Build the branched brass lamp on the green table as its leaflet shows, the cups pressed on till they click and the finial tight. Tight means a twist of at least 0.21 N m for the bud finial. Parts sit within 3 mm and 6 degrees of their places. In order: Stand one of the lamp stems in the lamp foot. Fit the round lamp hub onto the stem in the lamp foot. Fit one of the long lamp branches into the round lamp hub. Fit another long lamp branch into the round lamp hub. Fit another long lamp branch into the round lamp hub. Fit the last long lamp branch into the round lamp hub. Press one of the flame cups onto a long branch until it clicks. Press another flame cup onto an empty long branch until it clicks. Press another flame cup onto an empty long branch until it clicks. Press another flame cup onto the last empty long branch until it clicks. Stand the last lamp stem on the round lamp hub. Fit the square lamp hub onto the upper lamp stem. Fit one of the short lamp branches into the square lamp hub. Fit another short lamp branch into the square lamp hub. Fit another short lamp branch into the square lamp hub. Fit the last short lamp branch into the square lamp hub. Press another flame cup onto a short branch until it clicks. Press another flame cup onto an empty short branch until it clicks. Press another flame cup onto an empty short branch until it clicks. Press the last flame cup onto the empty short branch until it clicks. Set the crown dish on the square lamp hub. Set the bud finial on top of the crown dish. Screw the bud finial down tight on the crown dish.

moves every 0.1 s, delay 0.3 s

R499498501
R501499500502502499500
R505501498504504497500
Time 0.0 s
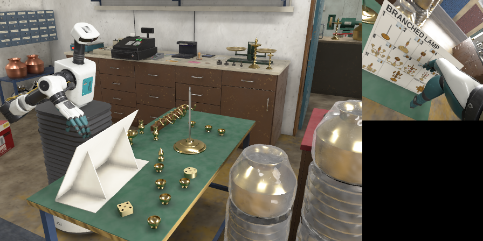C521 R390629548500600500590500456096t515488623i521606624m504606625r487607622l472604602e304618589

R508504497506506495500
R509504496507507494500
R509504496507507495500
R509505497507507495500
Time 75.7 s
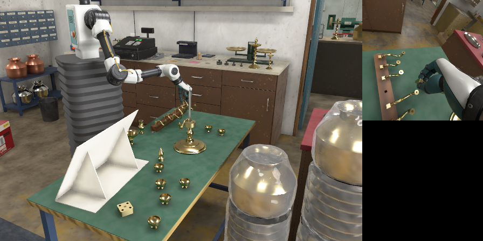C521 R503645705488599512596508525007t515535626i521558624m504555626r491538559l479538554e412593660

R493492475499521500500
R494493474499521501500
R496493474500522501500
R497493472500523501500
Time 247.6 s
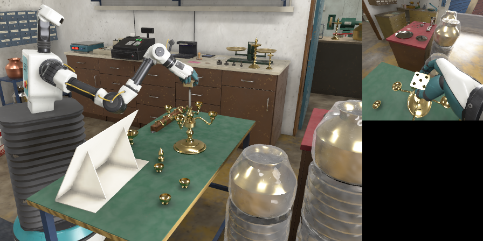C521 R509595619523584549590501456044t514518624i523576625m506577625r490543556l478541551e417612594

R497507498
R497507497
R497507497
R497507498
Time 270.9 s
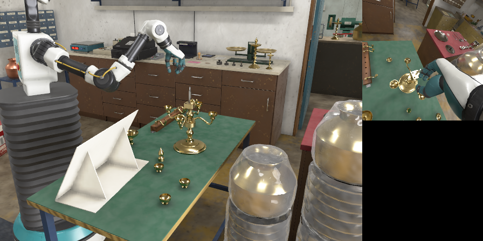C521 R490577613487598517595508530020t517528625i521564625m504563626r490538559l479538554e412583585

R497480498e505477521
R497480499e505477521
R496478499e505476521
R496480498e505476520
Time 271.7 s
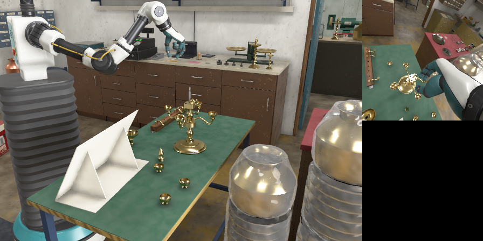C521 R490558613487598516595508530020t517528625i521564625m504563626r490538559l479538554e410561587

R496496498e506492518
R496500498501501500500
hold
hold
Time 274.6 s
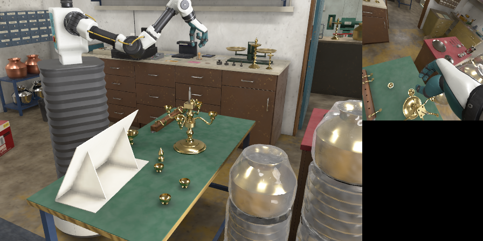C521 R521554659488598518598508520020t517528625i521564625m504563626r490538559l479538554e441555646

B546527489
B545526489
B544525490
B543525490
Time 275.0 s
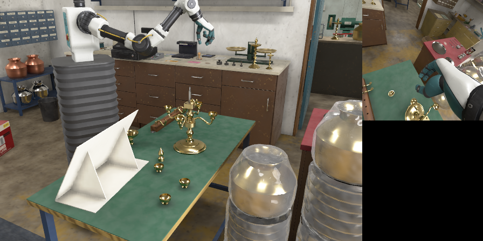C521 R533553673489598519598508516020t517528625i521564625m504563626r490538559l479538554e454554666

B540524490
B538523491
B536521492
B533519492
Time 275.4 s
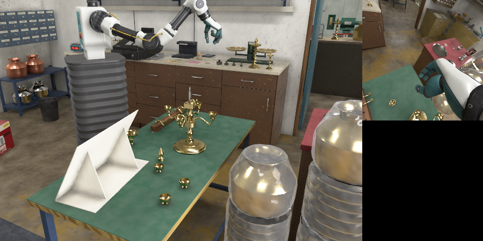C521 R544553686490598519599508512020t517528625i521564625m504563626r490538559l479538554e464554681

B530517493
B527516493
B524514494
B520512495
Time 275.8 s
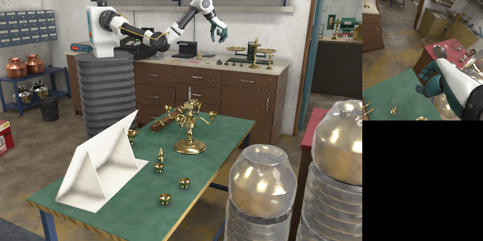C521 R551553695490598519599508510020t517528625i521564625m504563626r490538559l479538554e470554689

B517510496
B513508497
B509506498
B506504499
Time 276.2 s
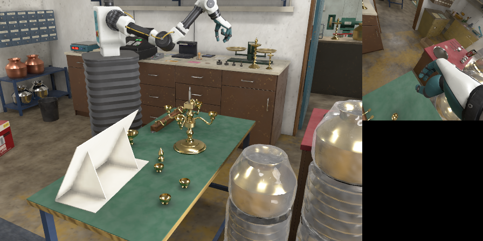C521 R558553702490598519599508508020t517528625i521564625m504563626r490538559l479538554e477554699

hold
hold
hold
R493507504500498500500
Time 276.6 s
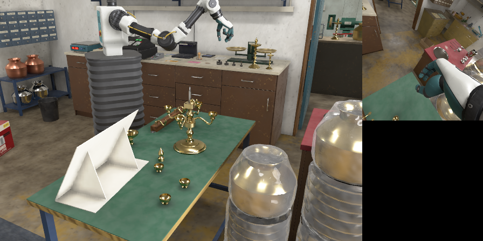C521 R560553704491598519599508508020t517528625i521564625m504563626r490538559l479538554e479554701

R487517509499495500500
R481526513499492500500
R477531514499490500500
R474536515499489500500
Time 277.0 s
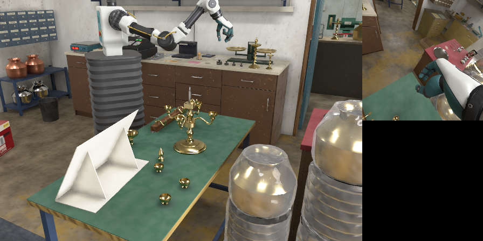C521 R559554704491598519599508509020t517528625i521564625m504563626r490538559l479538554e478556700

R473538516499489501500
R473539517500488501500
R474539517500488500500
R473540518499488500500
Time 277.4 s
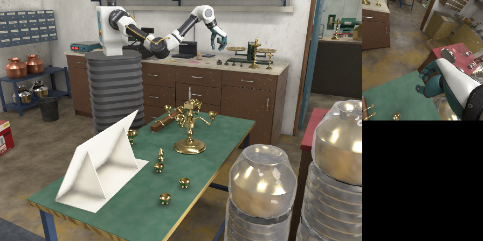C521 R551568710488598516597508522020t517528625i521564625m504563626r490538559l479538554e467564689

R472540518499488500500
R473540517499488500500
R473541518499488500500
R473542518499488500500
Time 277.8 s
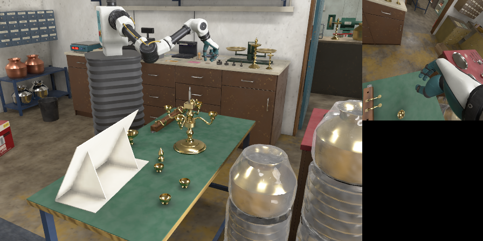C521 R539586717485598512592509539020t517528625i521564625m504563626r490538559l479538554e454567678

R472542518499488500500
R472543519499488500500
R472542518499488500500
R472542518499488499500
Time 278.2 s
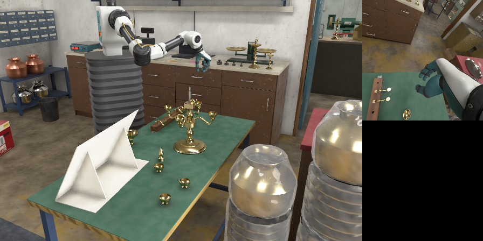C521 R528604724484598507584510554020t517528625i521564625m504563626r490538559l479538554e445570674

R472542518499488499500
R472542519499487500500
R473541518499488500500
R474541517498488499500
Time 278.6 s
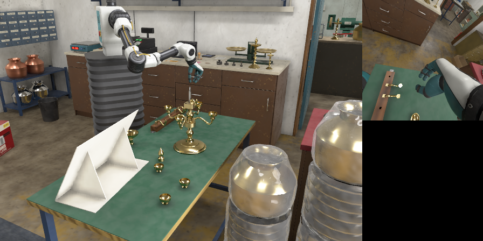C521 R516623731483599503573510568020t517528625i521564625m504563626r490538559l479538554e436582679

R474541516498488499500
R476541515499489500500
R479539512499490500500
R487530507499493499500
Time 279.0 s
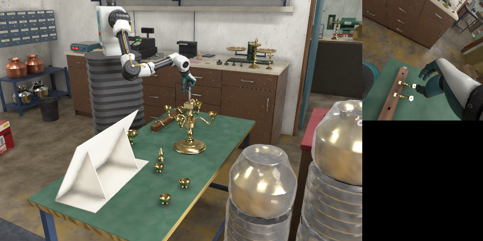C521 R505642739484599498559511580020t517528625i521564625m504563626r490538559l479538554e426596691

R493522503500495499500
R497511501
hold
hold
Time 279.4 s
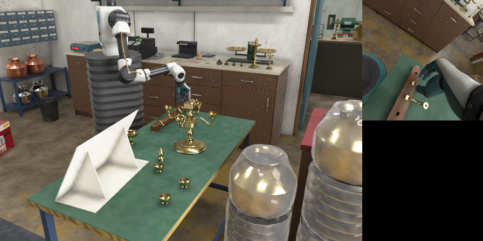C521 R496658743485599494547512587020t517528625i521564625m504563626r490538559l479538554e418604702

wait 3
R501498502
R502498502
hold
hold
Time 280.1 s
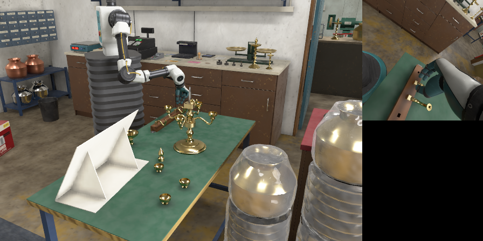C521 R496661743486599494545512588020t517528625i521564625m504563626r490538559l479538554e418604703

hold
R499509500499500501500
R499519498499500502500
R498521498
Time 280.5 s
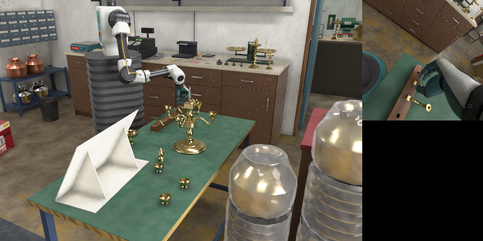C521 R496661744486599494545512588020t517528625i521564625m504563626r490538559l479538554e418604703

R498517499
R498509500
R499502501500500500500
hold
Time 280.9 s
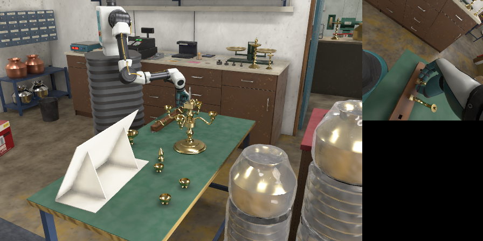C521 R495668743484598494545513588020t517528625i521564625m504563626r490538559l479538554e418605706

hold
Rt499508500i500496500
hold
Rt499509500i500496500
Rt500506500i500496500
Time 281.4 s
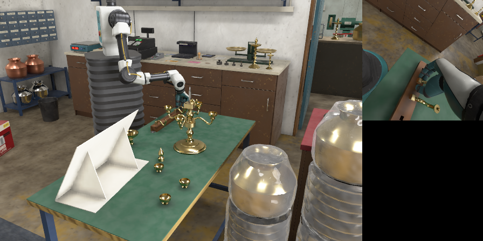C521 R495670743484598494545513588019t517529625i521563625m504563626r490538559l479538554e418606707

Rt501510499
Rt501514497i501496500
Rt501515496i500495500
Rt500510497i500494499
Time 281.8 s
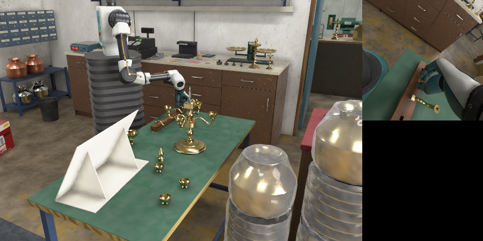C521 R495670743484598494545513588012t516536626i522561626m504563626r490538559l479538554e418606707

Rt499506498
Rt498502499
hold
hold
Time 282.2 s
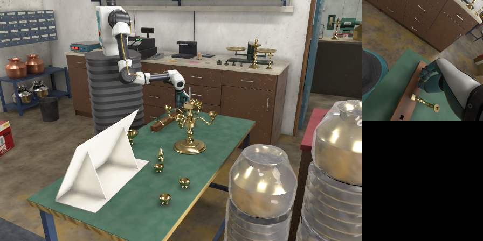C521 R495670742484598494545513588010t516538626i522563628m504563626r490538559l479538554e418606707

Rt502504498
hold
R500499500
R500499500t503507498
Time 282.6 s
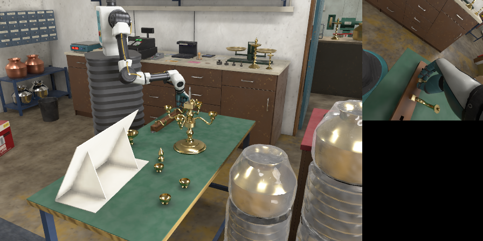C521 R495670743484598494545513588011t515536626i522561627m504563626r490538559l479538554e418606707

R500499500t503511497
Rt502515496
hold
Rt499503500
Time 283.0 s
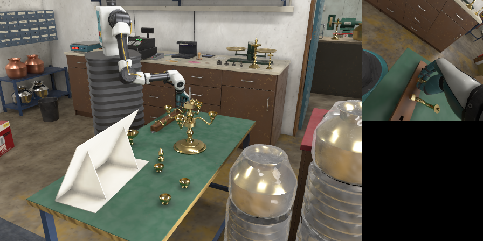C521 R495670743484598494545513588011t516536625i523561627m504563626r490538559l479538554e418606707

Rt499503499m500496500
Rt498505498
Rm500496501
Rt499507498m500495500
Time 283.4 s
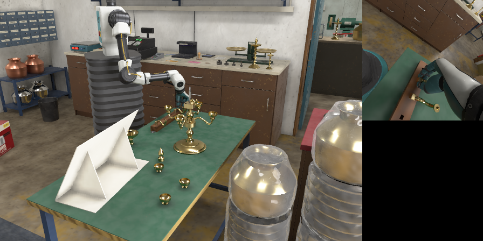C521 R495670742484598494545513588011t516537625i523562627m504563626r490538559l479538554e418606707

Rt499509497m500495499
Rt500511497
hold
hold
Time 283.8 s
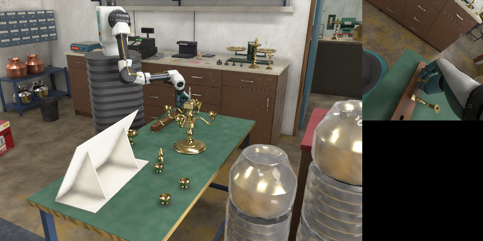C521 R495670743484598494545513588007t515537625i523562627m504556626r490538559l479538554e418606707

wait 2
R500492501
R500485501
R501480501t501502499
R500480502t501503499m501496499
R500486501t502504498m501494497
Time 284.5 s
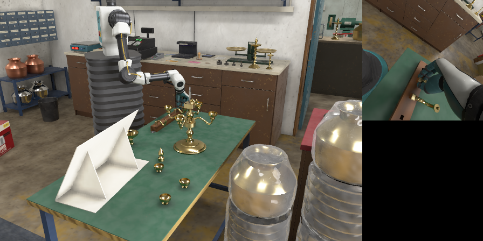C521 R495669742484598494545513588007t515538625i523562627m504556626r490538559l479538554e418605706

Rt503508498m501493497
R500499501t503511497m501493497
Rt502514496m500493497
hold
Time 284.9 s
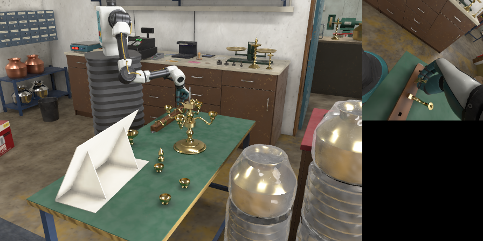C521 R495662742484598494545513588007t516536625i523561627m504555626r490538559l479538554e418604703

hold
R500492501
R500485501
R499483501
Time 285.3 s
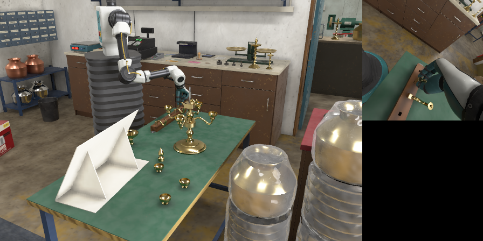C521 R495662742484598494545513588004t518538625i523563628m504552625r490538559l479538554e418604703

R499486501
R499492501
hold
hold
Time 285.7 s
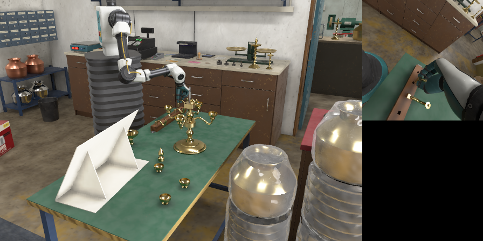C521 R495658743484598494545513588004t518539625i523563628m504551624r490538559l479538554e419603701

hold
R501496501
R501492501e502493498
R500488501e501488499
R500489501e500488499
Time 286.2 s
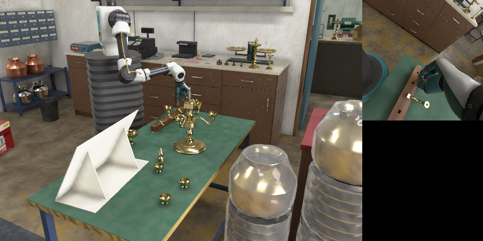C521 R495656743483598494545513588004t518539625i523563628m504551624r490538559l479538554e419603700

hold
R499500501
hold
hold
